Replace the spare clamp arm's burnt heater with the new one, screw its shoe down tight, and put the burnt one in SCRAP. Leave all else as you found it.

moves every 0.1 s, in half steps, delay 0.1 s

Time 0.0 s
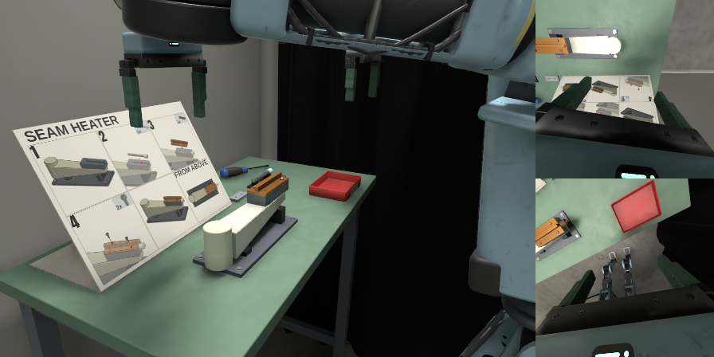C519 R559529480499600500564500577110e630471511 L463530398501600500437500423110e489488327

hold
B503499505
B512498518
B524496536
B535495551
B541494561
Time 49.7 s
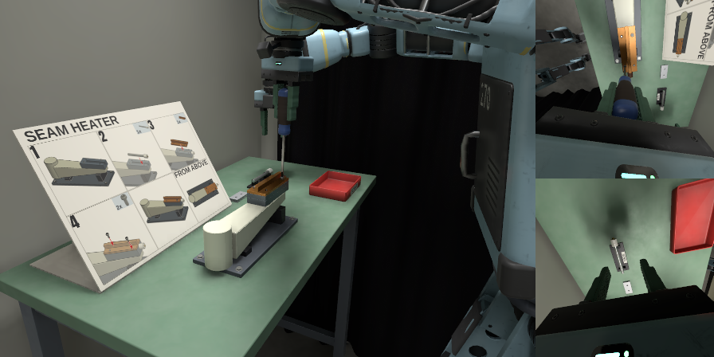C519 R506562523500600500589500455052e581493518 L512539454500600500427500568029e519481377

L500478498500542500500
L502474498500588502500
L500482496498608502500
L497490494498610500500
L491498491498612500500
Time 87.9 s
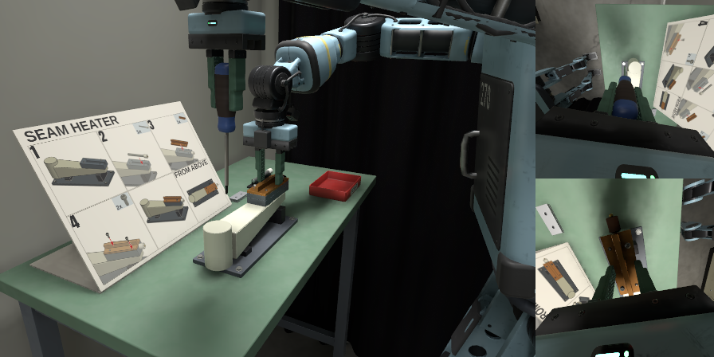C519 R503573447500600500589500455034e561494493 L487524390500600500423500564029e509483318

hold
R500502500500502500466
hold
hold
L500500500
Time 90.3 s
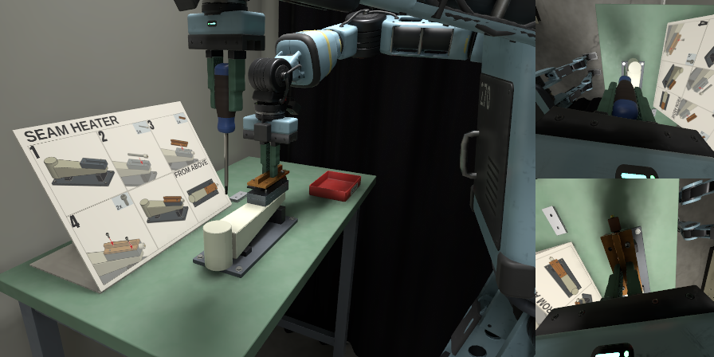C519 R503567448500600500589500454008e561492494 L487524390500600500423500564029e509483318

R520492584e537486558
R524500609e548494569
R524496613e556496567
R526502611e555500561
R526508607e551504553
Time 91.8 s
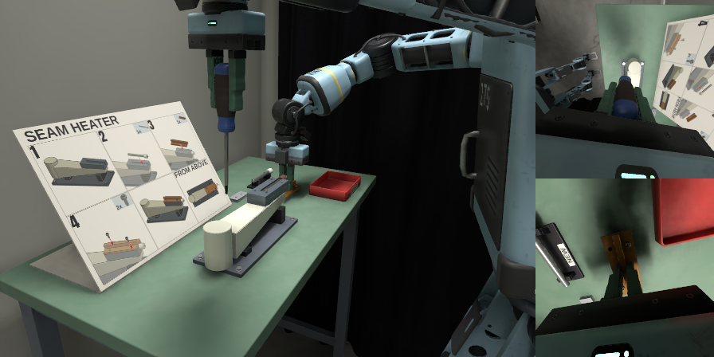C519 R515596496500600500589500454008e580504516 L487524390500600500423500564029e509483318

hold
hold
R502502500
hold
R500498500500500500500
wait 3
R500500500500500500527
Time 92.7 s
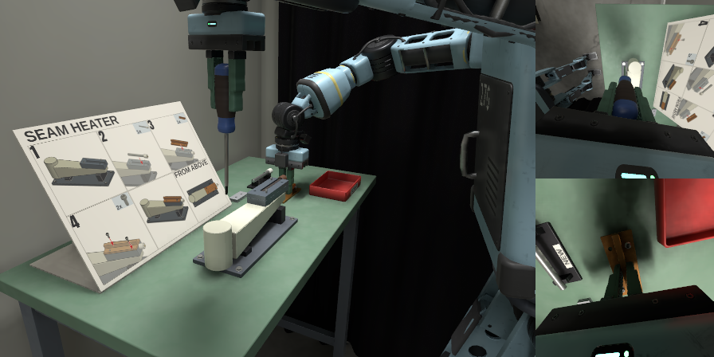C519 R515598496500600500589500454008e580506516 L487524390500600500423500564029e509483318

hold
hold
hold
R500498500
R500484500
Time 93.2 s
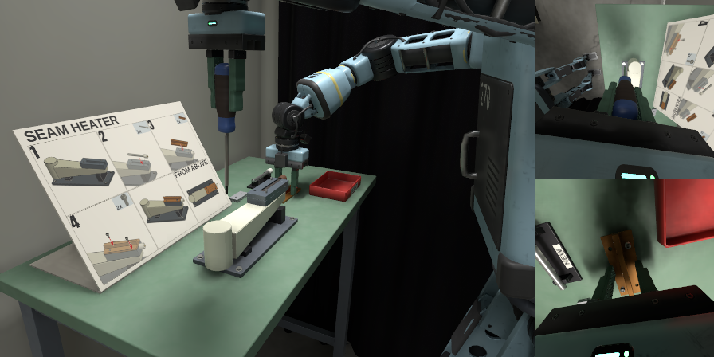C519 R515598496500600500589500454035e580506516 L487524390500600500423500564029e509483318

R500464500498500500500
R500436496
R501416488
R499410468
R499420442500498498500
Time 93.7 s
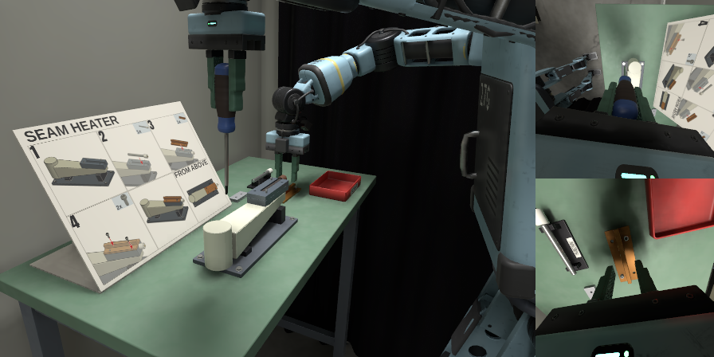C519 R515585495499600499589500454035e582499518 L487524390500600500423500564029e509483318

R499428422
R498436411502500498500e471458471
R494470411e461474462
R488506415
R490532435
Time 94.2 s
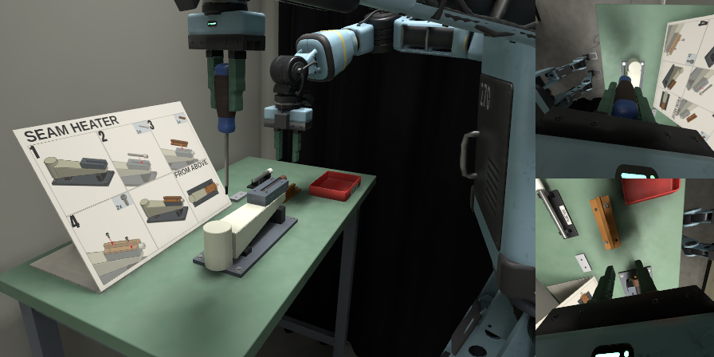C519 R514567475500600501589500454035e576489513 L487524390500600500423500564029e509483318

R490536457
R496538478
R499536492
R500524500
R500510502
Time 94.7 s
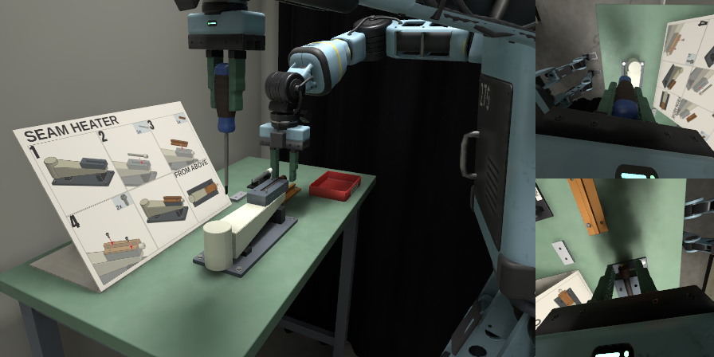C519 R512577464501600501589500454035e569495506 L487524390500600500423500564029e509483318

hold
hold
hold
R500500500500500500464
hold
hold
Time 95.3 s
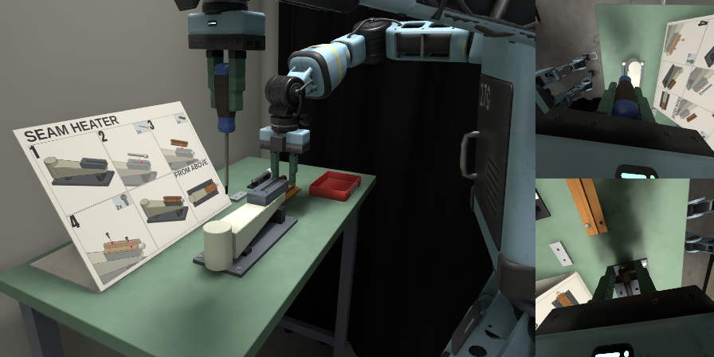C519 R512578464500600500589500454027e569495506 L487524390500600500423500564029e509483318

hold
R502496498
R502476498
R502454500500504500500
R505454509498524498500
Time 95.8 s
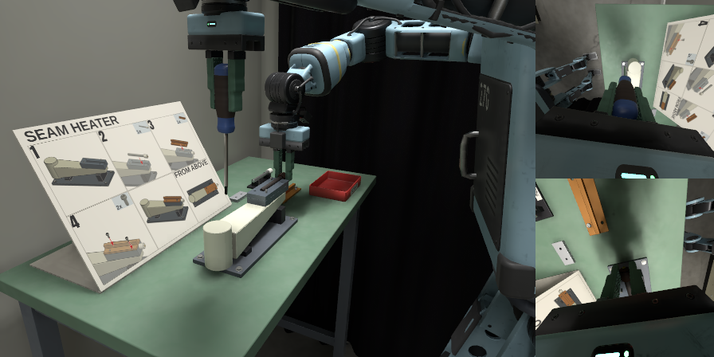C519 R512575464500600501589500454016e570494506 L487524390500600500423500564029e508483318

R510466517499548494500
R516486526499572490500e511486511
R517498532501586488500
R519502532501592488500
R521504532503594486500
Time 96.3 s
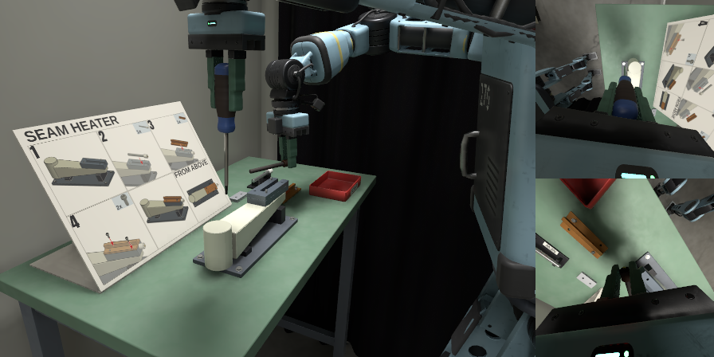C519 R515569470507600498548494412016e573490510 L487524390500600500423500564029e509483317

R521504534505594486500
R519504534507592485500
R519502534508592483500e511492509
R521502532510592483500
R519502532514592483500
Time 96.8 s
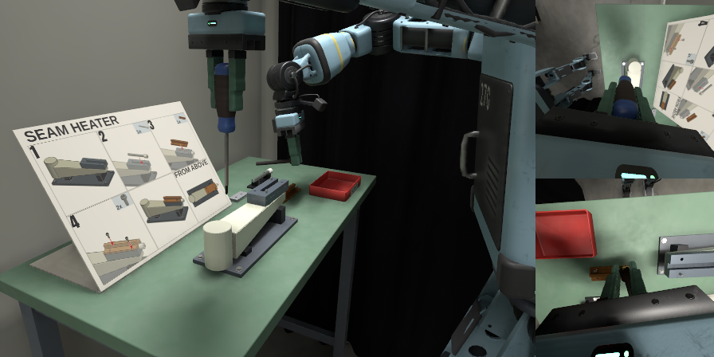C519 R521570479517598492462499407016e577490513 L487524390500600500423500564029e509483318

R521504534514592481500
R519504534516590479500
R521504534518592478500
R521504532520590478500
R521502532520588478500e506490503
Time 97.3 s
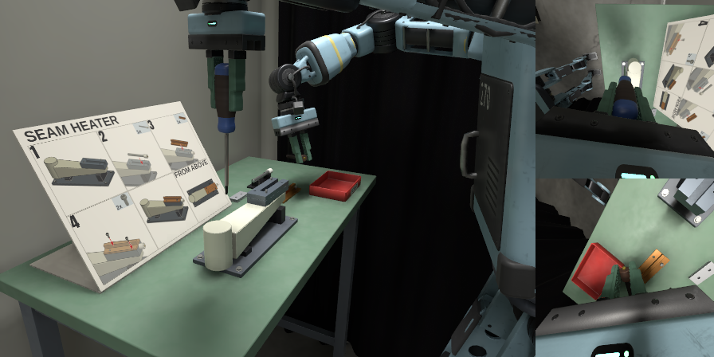C519 R527572488526596487407521470016e580489516 L487524390500600500423500564029e509483318

R521502532522588476500e509502507
R523506534522582478500e515512513
R537526536516560483500e526520524
R549536537509536489500e539528534
R549540531505516494500e539528530
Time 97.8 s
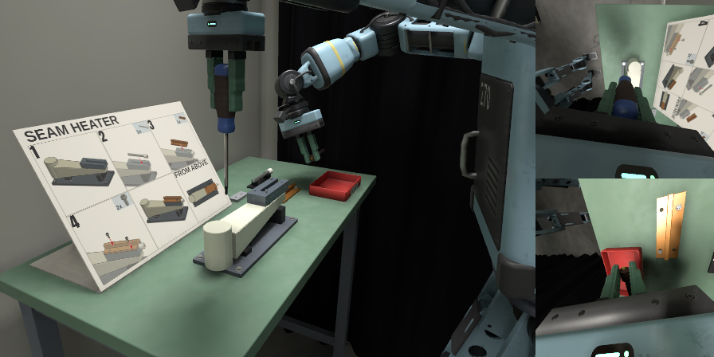C519 R535575497533593482416537539016e584490519 L487524390500600500423500564029e509483318

R538530524
R521514512
hold
hold
R498500500
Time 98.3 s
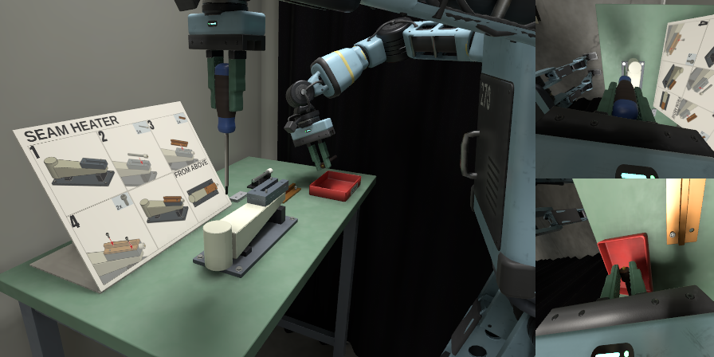C519 R542581501533592482418538543016e591494524 L487524390500600500423500564029e509483318

hold
hold
R505516492498502502500
R511534487
R518546484496500502500
R516546481496500504500
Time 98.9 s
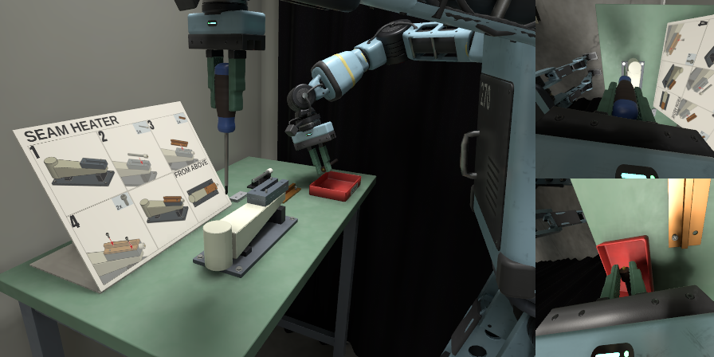C519 R543585500533592480418538543016e591496524 L487524390500600500423500564029e509483318

R513540485
R511532491
R511528495498500500500
R511524495
R506514499
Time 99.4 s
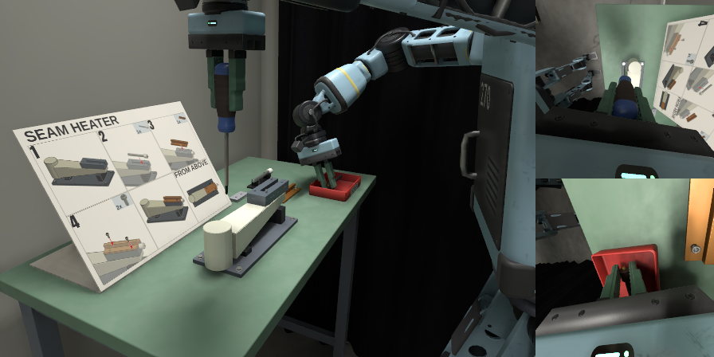C519 R546595496531592478418538542016e591501524 L487524390500600500423500564029e509483318

hold
hold
R500502500
R500500500
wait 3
R500500500500500500510
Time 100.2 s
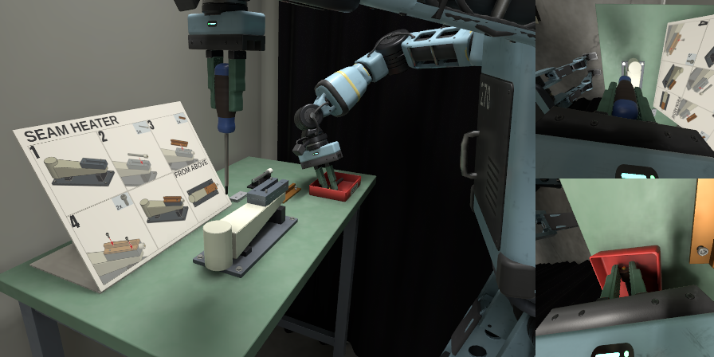C519 R547596496531592478418538542016e591502524 L487524390500600500423500564029e509483318

hold
hold
hold
hold
R496486504
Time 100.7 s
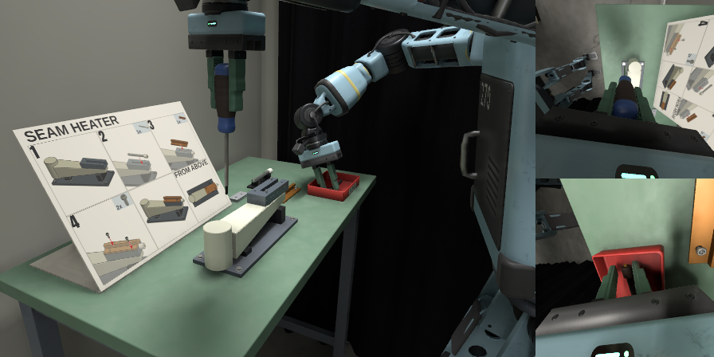C519 R547596496531592478417538542026e591502524 L487524390500600500423500564029e509483318

R485464509
R473440514498492502500
R466430519495482506500
R462444523491458513500
R461472527486434521509
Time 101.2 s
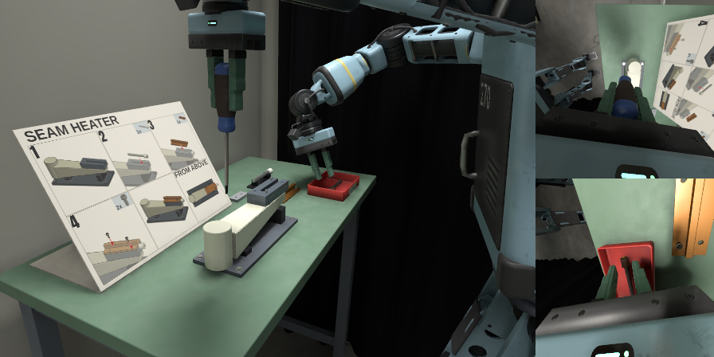C519 R542585499531593478414537536026e591497525 L487524390500600500423500564029e509483318

R461492529484420525500
R461496529482414526500
R461496527484410527500
R461496529486410525500e489500493
R461494529488410523500
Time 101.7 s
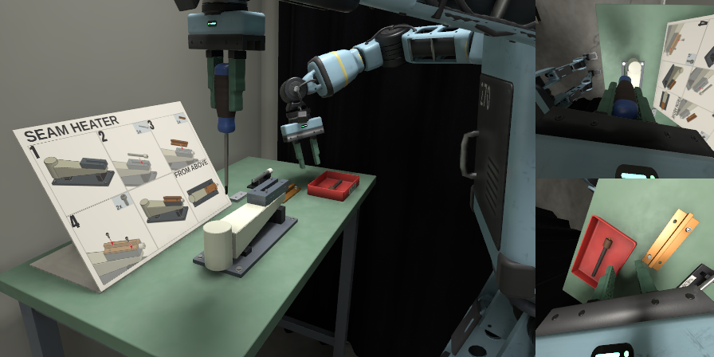C519 R531580507523596485408516463035e590498523 L487524390500600500423500564029e509483318

R461494531488408523500
R461496529490408521500
R461496529492410519500
R461496529494410520500
R461496529496408518500
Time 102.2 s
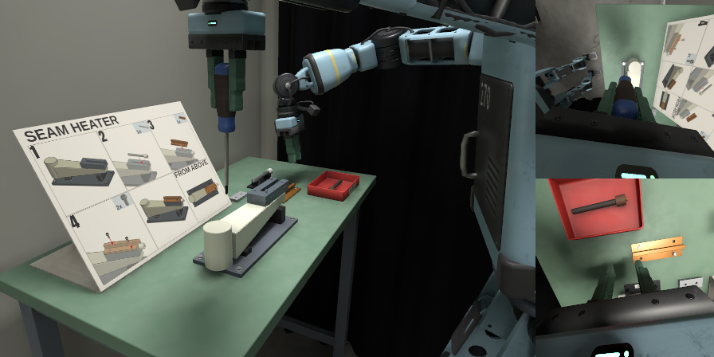C519 R521579515514599491468496406035e586500521 L487524390500600500423500564029e509483317

R459494528499406516500
R461494529499406516500
R461496529501406514500
R461496529503408512500e481500484
R461494527505412512500e483498484
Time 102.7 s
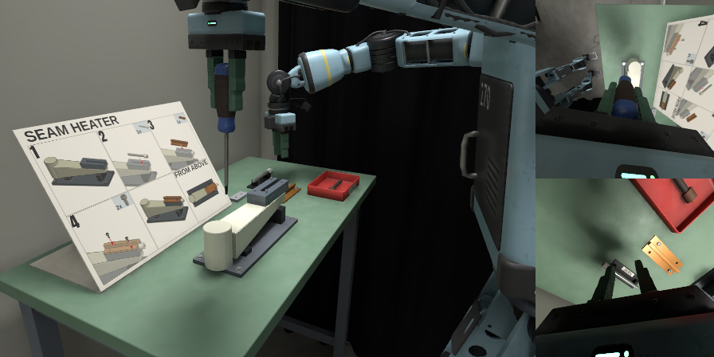C519 R510577523504600497552496415035e582502518 L487524390500600500423500564029e509483318

R464494525505416512500
R476506518505438509500
R487520509504466504500
R493516505502486502500
R498506502
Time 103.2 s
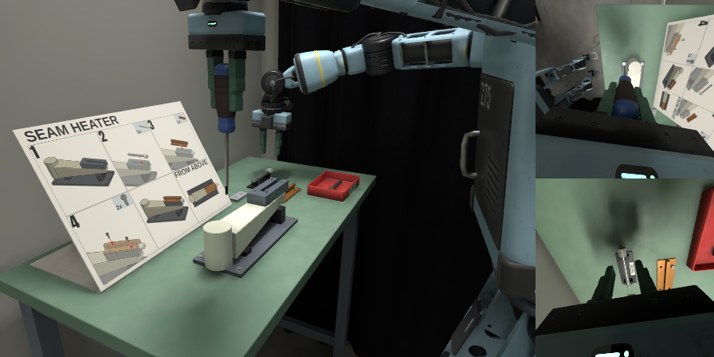C519 R503578528496600502593504462035e579504515 L487524390500600500423500564029e509483318

R500500500500500500500
hold
hold
hold
R503522506500508500500
R505544514500516500500
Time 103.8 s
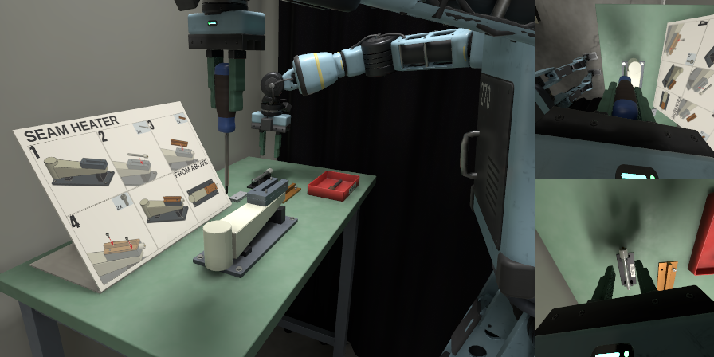C519 R503579528496600502593504464035e578504515 L487524390500600500423500564029e509483318

R505556516500516500500
R503554514500512500500
R501550508500508500500
R500540502
R500522500
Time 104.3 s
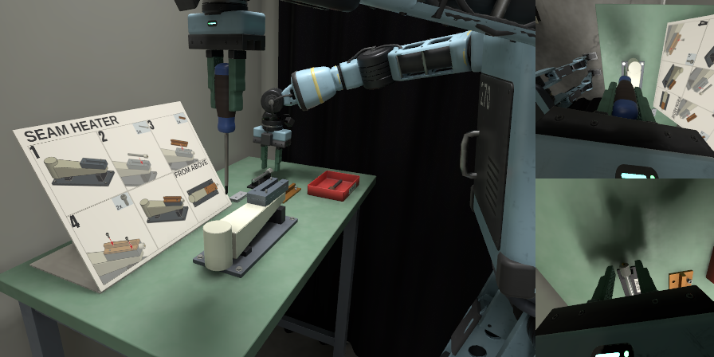C519 R504593532497600502588504453035e576513511 L487524390500600500423500564029e509483318

hold
hold
hold
R498500502
R498500502500500500464
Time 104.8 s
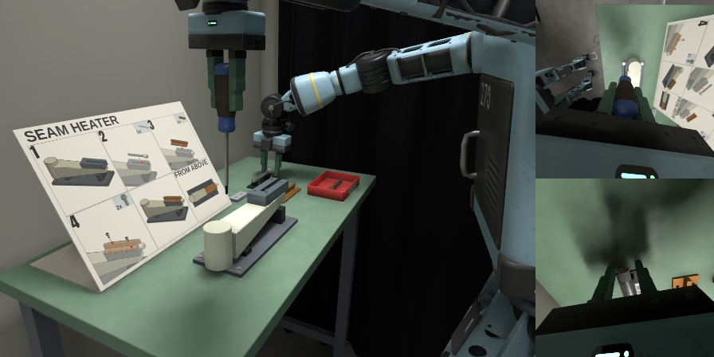C519 R504595532496600502588504453035e575515510 L487524390500600500423500564029e509483318

hold
hold
hold
R500496500
R500476500
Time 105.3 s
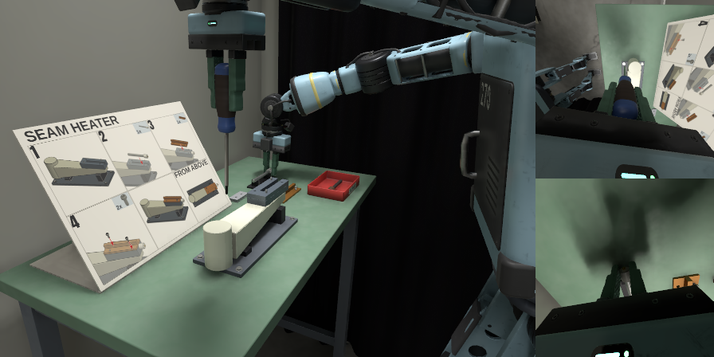C519 R503595532496600502588504453016e575515509 L487524390500600500423500564029e509483318

R500454500
R501434492
R504424478
R506418456
R510420435
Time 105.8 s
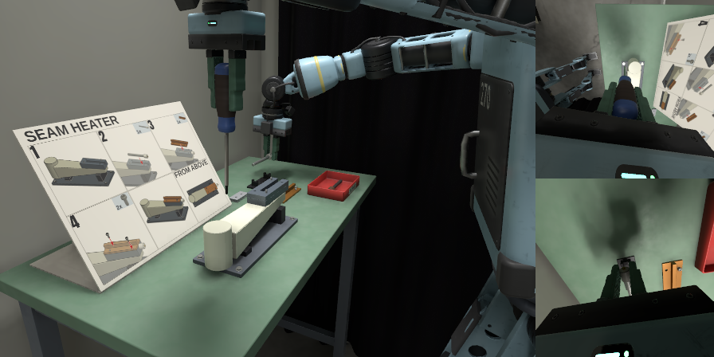C519 R504580529496600503588505453016e579506515 L487524390500600500423500564029e509483318

R512440415
R515462403498498498500e506464505
R518482391498498496500
R516490387496500496500
R517496385
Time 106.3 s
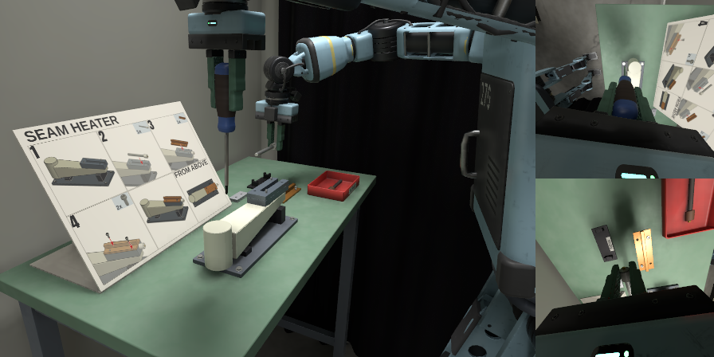C519 R507568503497600502589503454016e582495518 L487524390500600500423500564029e509483318

R517494385498500498500
R516496387498498498500
R516498393498498498500
R512508415498500498500
R510520439498500498500e476504478
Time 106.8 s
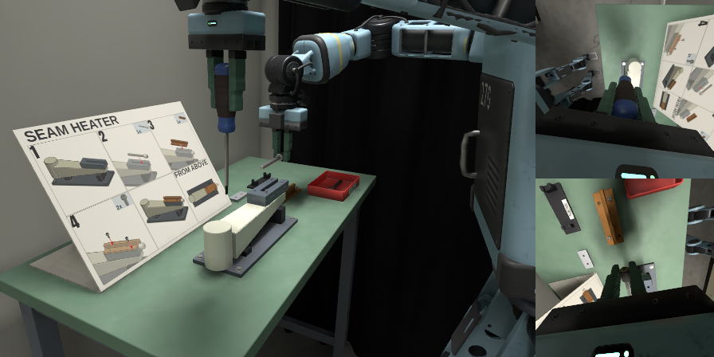C519 R511567474499600501589501454016e576493513 L487524390500600500423500564029e509483318

R508532459e482510482
R505532470
R501518484
hold
hold
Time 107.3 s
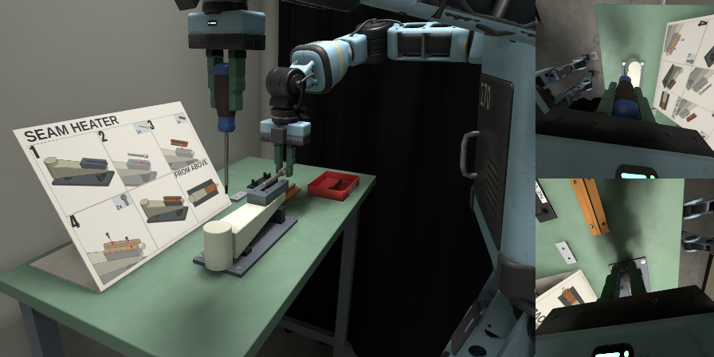C519 R512574465500600500589500454016e571496508 L487524390500600500423500564029e509483318

R500500502
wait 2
R500500500
hold
R500502500
R500508498
R500516498
R500520498
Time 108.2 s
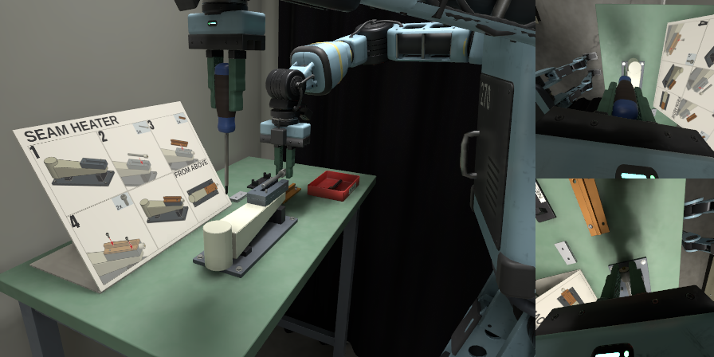C519 R512575465500600500589500454016e571496508 L487524390500600500423500564029e509483318

R500518500
hold
hold
R500500498
hold
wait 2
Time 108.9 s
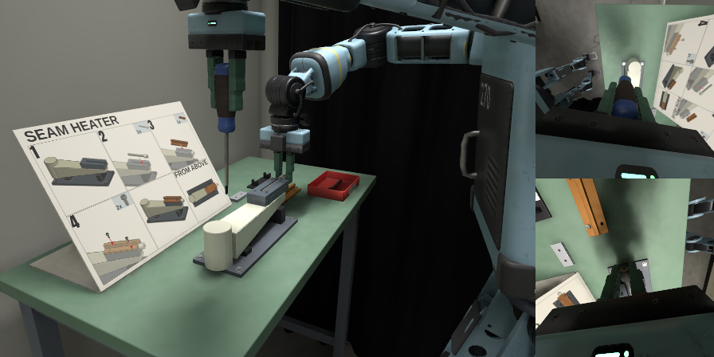C519 R512578465500600500589500454016e571498507 L487524390500600500423500564029e509483318

hold
R500498496
R499498494
R497500492
R499500494
R500500500
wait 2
